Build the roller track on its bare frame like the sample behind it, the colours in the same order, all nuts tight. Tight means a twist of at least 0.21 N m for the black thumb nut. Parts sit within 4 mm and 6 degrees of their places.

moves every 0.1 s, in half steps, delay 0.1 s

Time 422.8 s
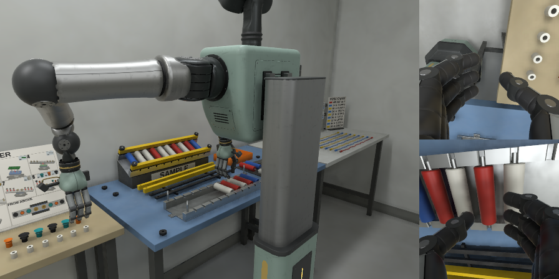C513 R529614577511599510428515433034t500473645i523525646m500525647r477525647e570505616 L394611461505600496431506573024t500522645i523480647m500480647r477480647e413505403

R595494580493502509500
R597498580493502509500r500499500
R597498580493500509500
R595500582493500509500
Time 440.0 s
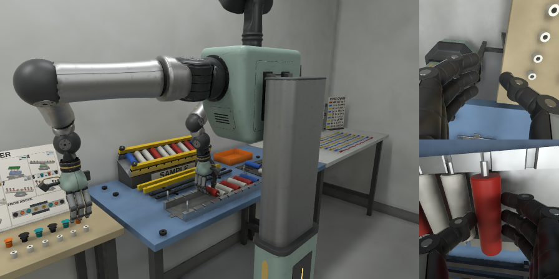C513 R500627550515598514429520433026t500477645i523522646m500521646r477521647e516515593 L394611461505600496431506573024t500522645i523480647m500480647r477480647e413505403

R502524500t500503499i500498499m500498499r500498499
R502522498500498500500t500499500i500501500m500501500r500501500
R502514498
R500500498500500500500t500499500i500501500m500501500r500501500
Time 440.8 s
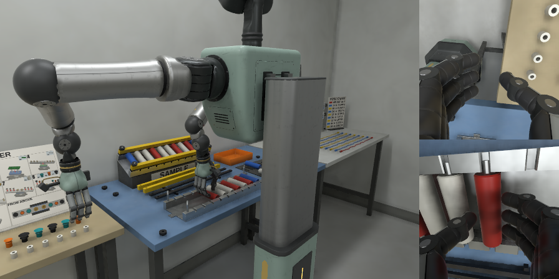C513 R501624551515598514429521432032t500474645i523525646m500524646r477524647e520511597 L394611461505600496431506573024t500522645i523480647m500480647r477480647e413505403

R582434571493502507500e619436578
R600470584491502507500e653460576
R607494591491502509500e680478565
R605500591493502509500
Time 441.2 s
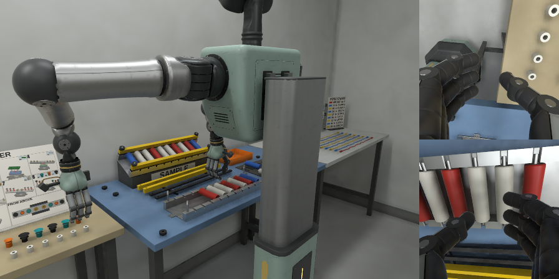C513 R519613567509599508427512432034t500474645i523525646m500525646r477526647e551501613 L394611461505600496431506573024t500522645i523480647m500480647r477480647e413505403

R604498589493502509500
R602498585493502509500
R600498586493502509500
R596500584493502509500
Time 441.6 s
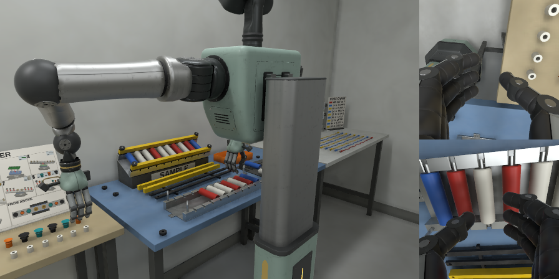C513 R540613586502600502426503433033t500474645i523525646m500525646r477525647e598501612 L394611461505600496431506573024t500522645i523480647m500480647r477480647e413505403

R593498582493500509500e663530426 Le497500506
R596496586493500507500e642536416
R602496587493502507500e610526420
R604498587493502507500e579514433
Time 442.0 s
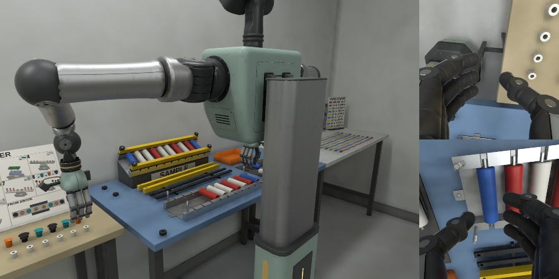C513 R560613605496600496425494434033t500474645i523525646m500525646r477525647e630507596 L395611461505600496431506573024t500522645i523480647m500480647r477480647e413505403

R602498589495502509500e555508448
R600502588495502509500 Le502504504
R595524582493500509500
R589552579493500509500
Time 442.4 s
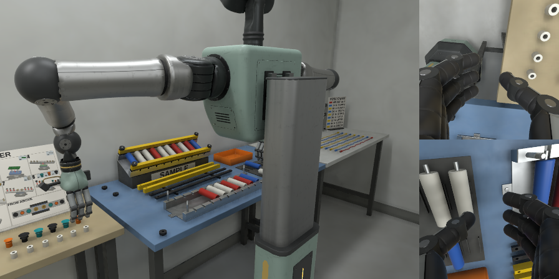C513 R581613624489599491425485435033t500474645i523525646m500525646r477525647e638509588 L395611461505600496431506573024t500522645i523480647m500480647r477480647e413505403

R571560563496502504500
R549550541498502502500
R526528519500500502500
hold
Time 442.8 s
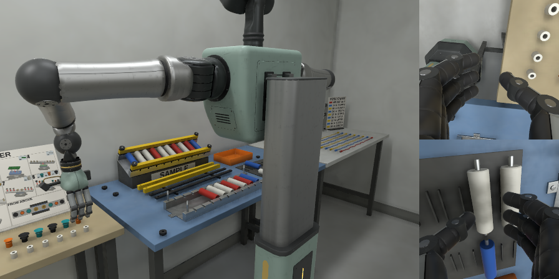C513 R594625636485598486425480437033t500474645i523525646m500525646r477525647e633508593 L395610462505600496431506573024t500522645i523480647m500480647r477480647e413505403

hold
hold
hold
R500500500
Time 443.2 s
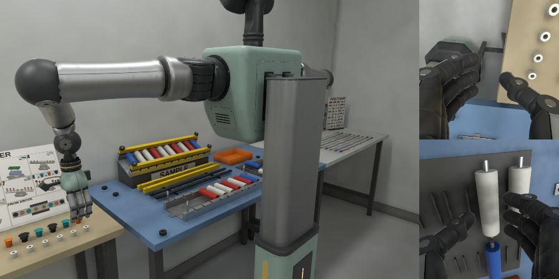C513 R595625636484598487426480436033t500474645i523525646m500525646r477525647e633508593 L395610461505600496431506573024t500522645i523480647m500480647r477480647e413505403

R500502500
R498510498
R496520496498500500500
R491534495
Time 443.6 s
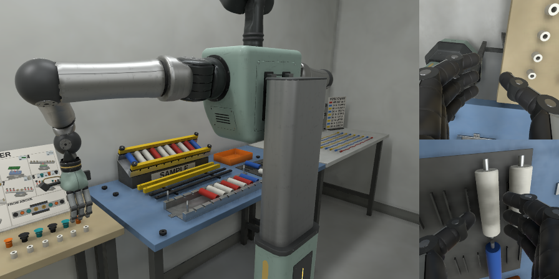C513 R594627637484598487426480436033t500474645i523525646m500525646r477525647e631509595 L395610461505600496431506573024t500522645i523480647m500480647r477480647e413505403

R489540493
R493534493
R499520494
Re498508498
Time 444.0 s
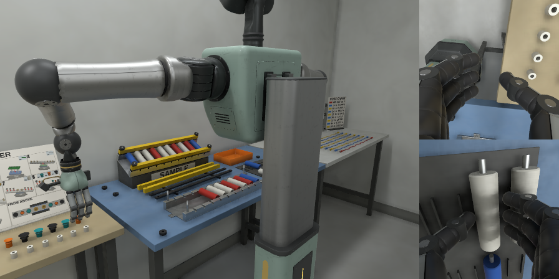C513 R592634636485598486426479437033t500474645i523525646m500525646r477525647e627510598 L394611462505600496431506573024t500522645i523480647m500480647r477480647e413505403

R500500498
hold
Rt500502500i500498500m500498500r500496499
Rt500505500i500496500m500496500r500494499
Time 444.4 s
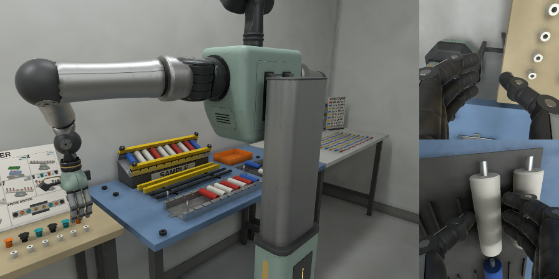C513 R592635636484598486426479436033t500474645i523525646m500525646r477525647e627510598 L395610461505600496431506573024t500522645i523480647m500480647r477480647e413505403

Ri500496500r500495500
Rt500502500i500496500m500496500r500496500
Ri500499500m500500501r500499500
Rt500507498i500498499m500498499r500497499
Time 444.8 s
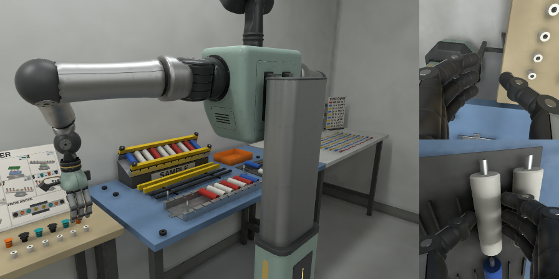C513 R592635636484598486426479436029t500475645i523522647m500522647r477522647e627510598 L395611461505600496431506573024t500522645i523480647m500480647r477480647e413505403

Rt500512496i500496498m500496498r500495498
Rt500514495i500494498m500494498r500494498
Ri500493498m500494498r500493498
hold
R500490498
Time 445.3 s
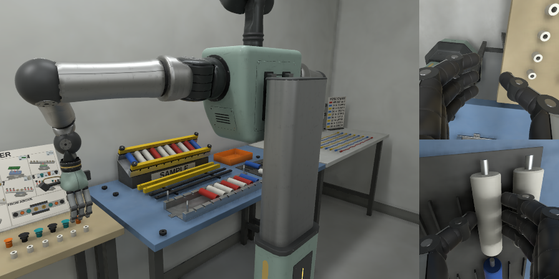C513 R592635636484598486426479436027t500477644i523522646m500522646r477522646e627510598 L395610461505600496431506573024t500522645i523480647m500480647r477480647e413505403

R500470496
R493444491
R479420478502500498500
R462414464504500496500
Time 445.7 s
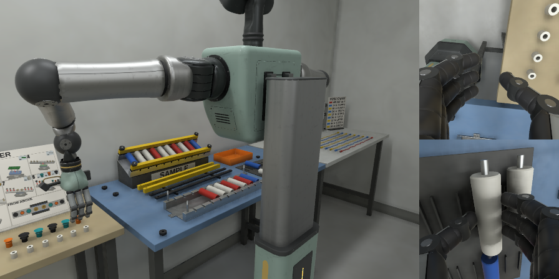C513 R591627635485598487425480437027t500477644i523522646m500522646r477521646e633508593 L395610462505600496431506573024t500522645i523480647m500480647r477480647e413505403

R444424448506500495500
R431444437505500493500
R422470432505498493500
R420490430503498494500
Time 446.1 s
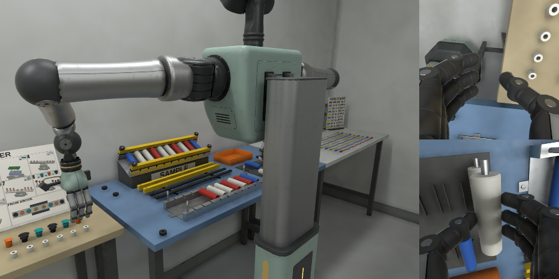C513 R578613623489599491425486436027t500477644i523522646m500522646r477521646e637507589 L395610461505600496431506573024t500522645i523480647m500480647r477480647e413505403

R419498424503498494500
R417496423505498493500
R419496420505498493500
R421494420505500493500
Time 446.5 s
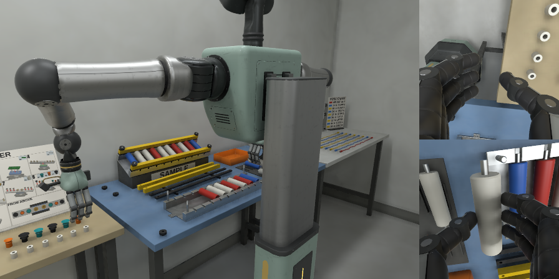C513 R561612607494600495425492434027t500477644i523522646m500522646r477521646e627508598 L395611461505600496431506573024t500522645i523480647m500480647r477480647e413505403

R419494420505500493500
R415496423505498493500e385506567
R417500425505498493500e362498565
R422500428505498493500
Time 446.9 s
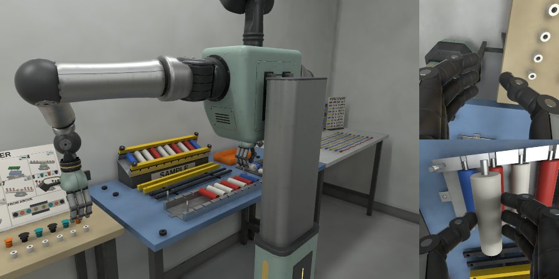C513 R543612590500600499426499433027t500477644i523522646m500522646r477521646e603509611 L395611461505600496431506573024t500522645i523480647m500480647r477480647e413505403

R423500426505500493500
R421500422505500493500e321504522
R419498422505498493500e305480503
R418496427507498493500e307476481
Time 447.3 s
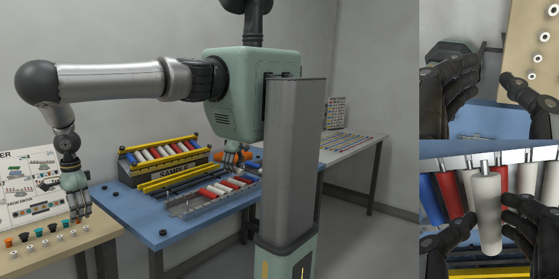C513 R526612574505600504426506433027t500477644i523522646m500522646r477521646e565508615 L394611461505600496431506573024t500522645i523480647m500480647r477480647e414506403

R418498427507500493500e317476460
R417502423505500493500e327476440
R419506424505498493500e343478425
R423518426505498493500e364502418
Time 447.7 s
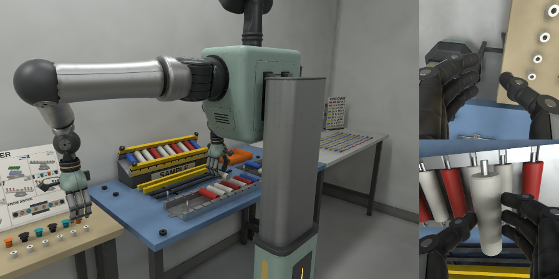C513 R508613558510599509427514433027t500477644i523522646m500522646r477521646e528503603 L394611461505600496431506573024t500522645i523480647m500480647r477480647e413505403

R433540437506498495500
R446554446504498496500
R461550460
R475536475502500500500
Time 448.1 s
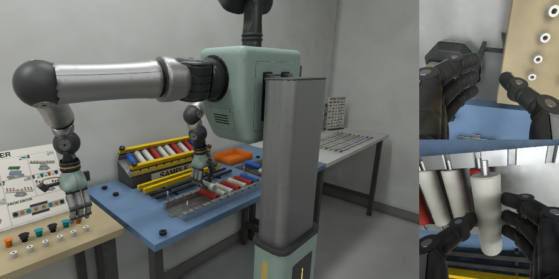C513 R494622545515598513429520432027t500477644i523522646m500522646r477521646e510512588 L394611461505600496431506573024t500522645i523480647m500480647r477480647e413505403

R491516489
R500502496
hold
hold
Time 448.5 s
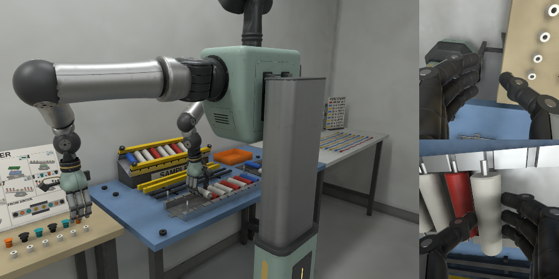C513 R492625542515598514429521433027t500477644i523522646m500522646r477521646e509514586 L394611461505600496431506573024t500522645i523480647m500480647r477480647e413505403

R502516500
R502532500502500500500t500509497i500495499m500495499r500494498
R502536500t500503500i500498500m500498500r500498500
R502528500t500499500i500501500m500501500r500501500
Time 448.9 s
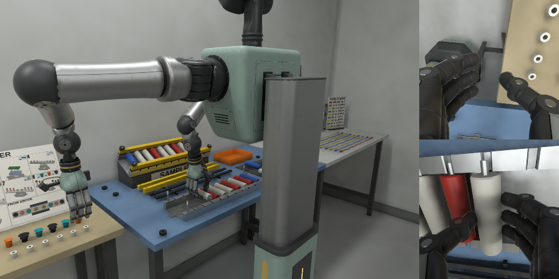C513 R492630542515598515429521433027t500477644i523522646m500522646r477522646e508518584 L394611461505600496431506573024t500522645i523480647m500480647r477480647e413505403

R502514500
R502500500i500501500m500501500r500501500
R502476500t500499500i500501500m500502500r500501500
R507450505t500497500i500503500m500503500r500503500e506462515
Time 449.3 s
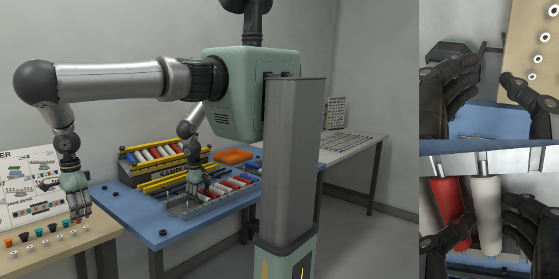C513 R492632542515598515429521433030t500475645i523523646m500523646r477523647e508518584 L394611461505600496431506573024t500522645i523480647m500480647r477480647e413505403

R527420523498500502500i500503500m500503500r500504500e526436539
R549406545t500499500i500501500m500500501r500501500e551424559
R573428562496502502500m500499500e578440574
R591462577496502502500m500499500e601460577
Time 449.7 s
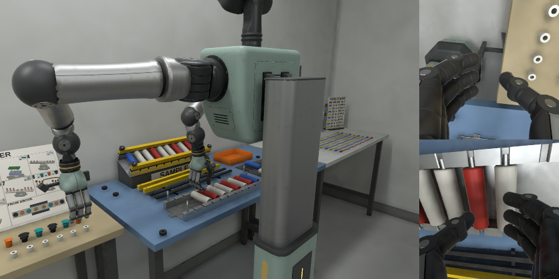C513 R498615549514598514429519433034t500473645i523525646m500525647r477525647e518504596 L394611461505600496431506573024t500522645i523480647m500480647r477480647e413504404

R598484584496502502500e617478574
R596492584496502502500e626482565
R598500584498502502500e643484559
R600504584498502502500e654488546
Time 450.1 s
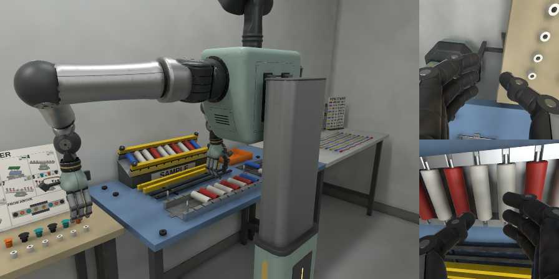C513 R518612567512599510427516433033t500474645i523525646m500524646r477525647e546499611 L394610461505600496431506573024t500522645i523480647m500480647r477480647e413505403

R598502584498502502500e664492530
R594498584498500504500e668490512
R596498586496502504500e674494493
R596498586e672500475
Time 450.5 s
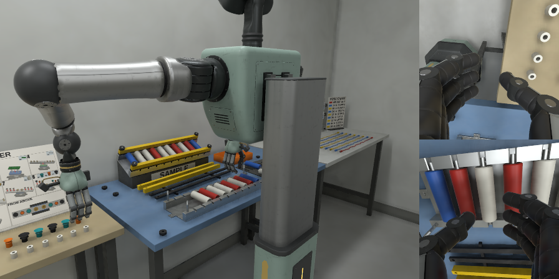C513 R538613586509599508426512434033t500474645i523525646m500524646r477525647e584498615 L394611461505600496431506573024t500522645i523480647m500480647r477480647e414506403

R598498586498502502500 Le497496506
R597500582498500502500e664534440
R593498580498500504500e647550428 Le497496506
R597502582498502502500e617544427
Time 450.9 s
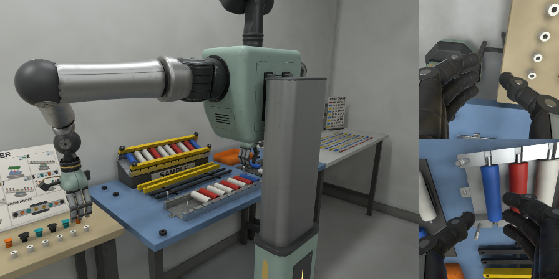C513 R558612604507600506425509434033t500474645i523525646m500524646r477525647e620504603 L394611461505600496431506573024t500522645i523480647m500480647r477480647e413505403

R594528584498502502500e571524446
R588560583498502502500e533514472
R570562567e509506491
R549542545500500502500e502504496
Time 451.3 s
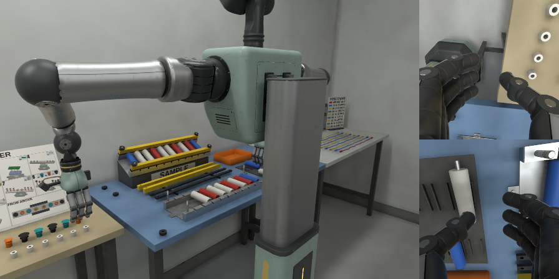C513 R577621622505600503424506435033t500474645i523525646m500524646r477525647e630508596 L395610461505600496431506573024t500522645i523480647m500480647r477480647e413505403

R524520521e500502498
R511506505e498502500
Re496500500
hold
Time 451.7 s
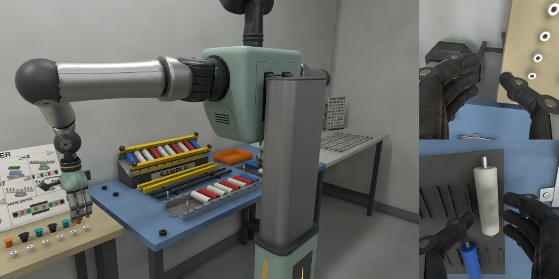C513 R582625627504600503424505435033t500474645i523525646m500524646r477525647e630508595 L395610461505600496431506573024t500522645i523480647m500480647r477480647e413505403

hold
hold
hold
R500498498
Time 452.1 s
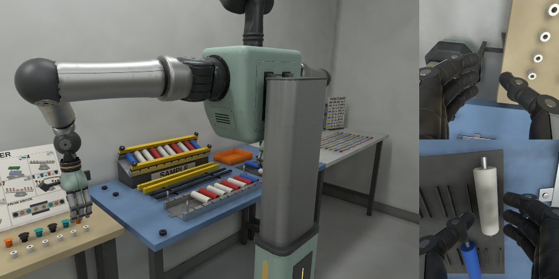C513 R582625627504600503424505435033t500474645i523525646m500524646r477525647e630508595 L394611461505600496431506573024t500522645i523480647m500480647r477480647e413505404

R500498496
hold
R500498498
hold
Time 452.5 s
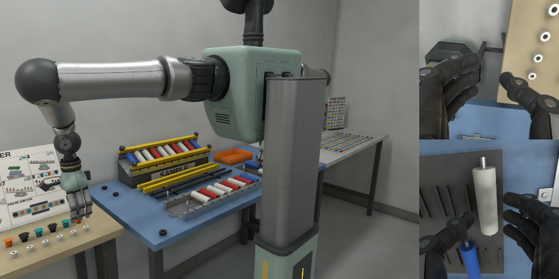C513 R581625627504600504424505435033t500474645i523525646m500524646r477525647e630508595 L395611461505600496431506573024t500522645i523480647m500480647r477480647e413505403

hold
R502506498
R504518500
R506532499
R506540499
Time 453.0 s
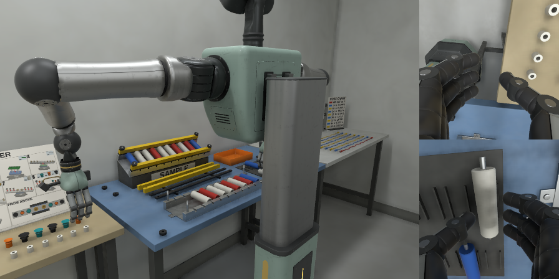C513 R582629627504600503424505435033t500474645i523525646m500524646r477525647e628508597 L395611461505600496431506573024t500522645i523480647m500480647r477480647e413505403

R504534500e481512512
R502524500500500500500e487512507
hold
R502502498
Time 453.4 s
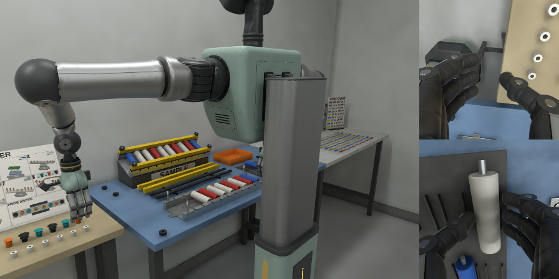C513 R582635627504600503424505435033t500474645i523525646m500524646r477525647e626510599 L394610462505600496431506573024t500522645i523480647m500480647r477480647e413505403

hold
Ri500497500m500497500r500496500
Ri500496500m500495500r500495500
Ri500496500r500495500
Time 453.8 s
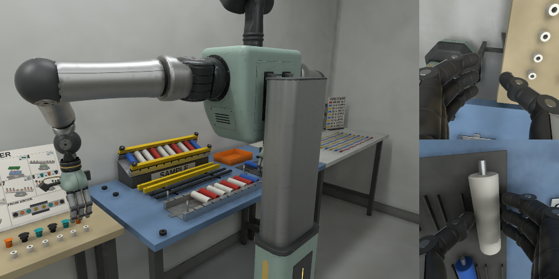C513 R582635627504600503424505435031t500474645i523523646m500522646r477522647e626510599 L395611461505600496431506573024t500522645i523480647m500480647r477480647e413505403

R502500498i500496500m500495500r500495500
Ri500496500m500495500r500495500
Ri500496500m500501500r500500499
Ri500499500m500501500r500501500
R502500500t500505499m500497499r500497499
Rt500510497i500496498m500494498r500493498
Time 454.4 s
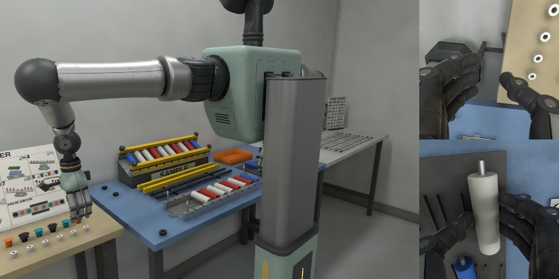C513 R582635627504600503424505435028t500474645i523520647m500520647r477520647e626510599 L394611461505600496431506573024t500522645i523480647m500480647r477480647e413505403

Rt500514496i500494498m500492498r500491498
Ri500494498r500492498
hold
R500488498i500494498
R498468496
R489442487
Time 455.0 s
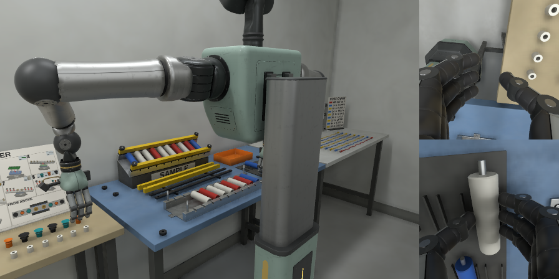C513 R582633627504600503424505435026t500475645i523519646m500519647r477519647e627510597 L394611461505600496431506573024t500522645i523480647m500480647r477480647e413505403

R473420475
R457414458502500498500
R440426446
R429450437502498496500
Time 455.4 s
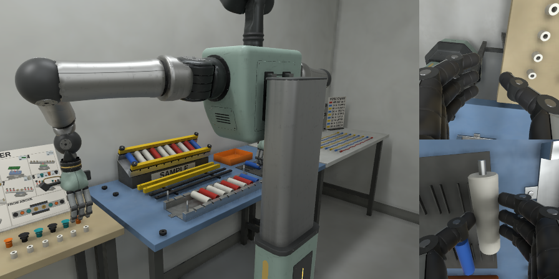C513 R575617620504600504424506435026t500475645i523519646m500519647r477518647e630507595 L395610461505600496431506573024t500522645i523480647m500480647r477480647e413505403

R422474428502498496500
R419492424
R419500424502498498500
R421502424502498498500
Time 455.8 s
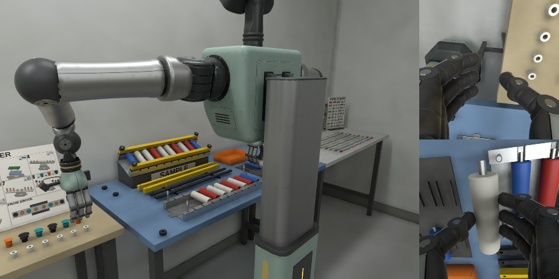C513 R560612607506600506425508435026t500475645i523519646m500519647r477518647e621508602 L394611461505600496431506573024t500522645i523480647m500480647r477480647e413505404

R419502424502500498500e377506554
R419500422502500498500
R417498423502498498500e351500538
R419498422502498498500e338488526
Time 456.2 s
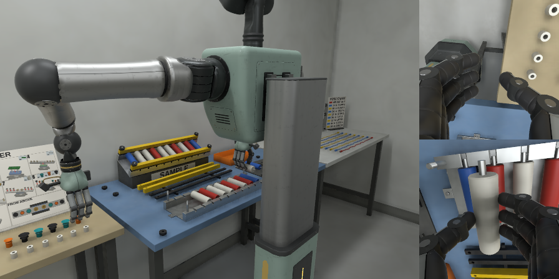C513 R541613589509599508426512434026t500475645i523519646m500519647r477518647e588509615 L394611461505600496431506573024t500522645i523480647m500480647r477480647e413505403

R420496426502500498500e332482508
R422496428502500498500e334478490
R423496424502498498500e341480477
R423494422502498498500e343478461
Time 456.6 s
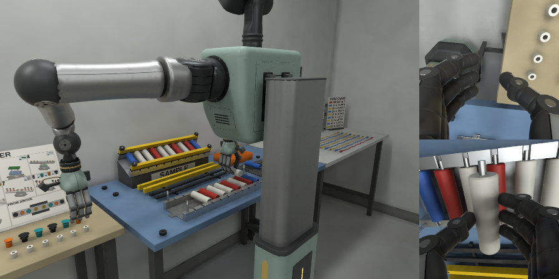C513 R524613573511599510427515434026t500475645i523519646m500519647r477518647e552505613 L394611461505600496431506573024t500522645i523480647m500480647r477480647e413505403

R423496424502500498500e357480447
R424496428502500498500e370474438
R424496430502498498500e386482432
R422500428502498498500
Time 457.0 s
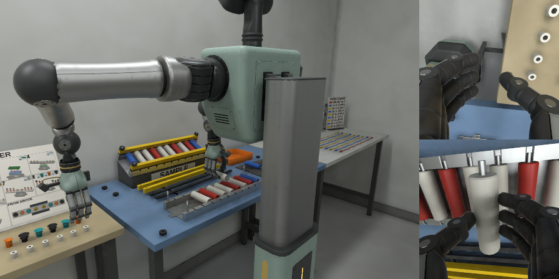C513 R507612556513598512427517433026t500475645i523519646m500519647r477518647e523501599 L394611461505600496431506573024t500522645i523480647m500480647r477480647e413505403

R422508428
R428526433502500498500e417520425
R435550437502498498500e427530417
R446558448
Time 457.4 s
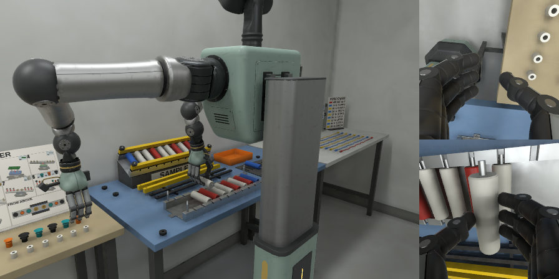C513 R490616541515598513428520433026t500475645i523519646m500519647r477518647e505506582 L394611461505600496431506573024t500522645i523480647m500480647r477480647e413505403

R462548462
R477530476
R493512491500500502500
hold
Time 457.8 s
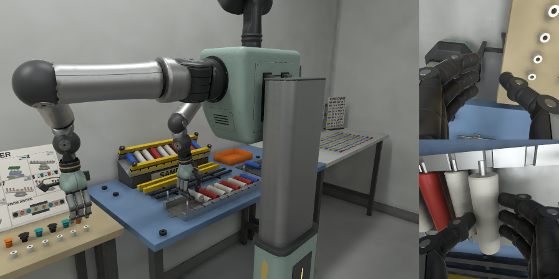C513 R482626533516598514429521433026t500475645i523519646m500519647r477518647e500512575 L394611461505600496431506573024t500522645i523480647m500480647r477480647e413505403

hold
hold
hold
hold
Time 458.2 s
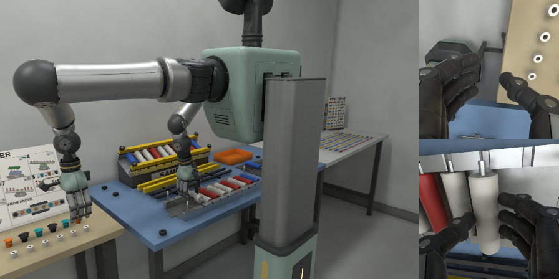C513 R482626534515598514429520433026t500475645i523519646m500519647r477518647e500512575 L394611461505600496431506573024t500522645i523480647m500480647r477480647e413505403

R506498501
hold
hold
hold
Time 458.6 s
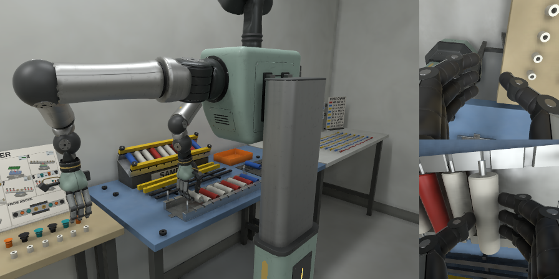C513 R483626534515598514429520433026t500475645i523519646m500519647r477518647e501512575 L394611461505600496431506573024t500522645i523480647m500480647r477480647e413505403

R502512500502498500500
R502528500t500509497i500496499m500495498r500494498
R502532498t500503499i500499499m500498499r500498499
R502526498t500499500i500501500m500501500r500501500
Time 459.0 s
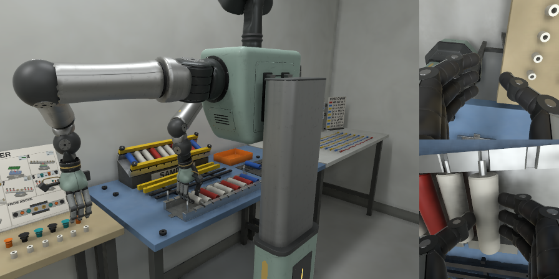C513 R482630534515598515429521432026t500475645i523519646m500519647r477518647e500516574 L394611461505600496431506573024t500522645i523480647m500480647r477480647e413505403

R502514500
R502500498t500499500i500501500m500501500r500501500
R500476498t500499500i500502500m500501500r500501500
R504450504t500497500i500504500m500503500r500503500
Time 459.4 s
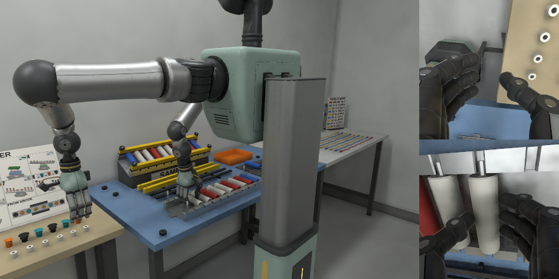C513 R482630533515598515429521432029t500473645i523520646m500520647r477520647e500516573 L394611461505600496431506573024t500522645i523480647m500480647r477480647e413505403

R521420530i500506500m500506500r500506500e523434542
R539404558498500502500t500499500i500503500m500504500r500504500
R556428586496502502500t500502500
R570468603
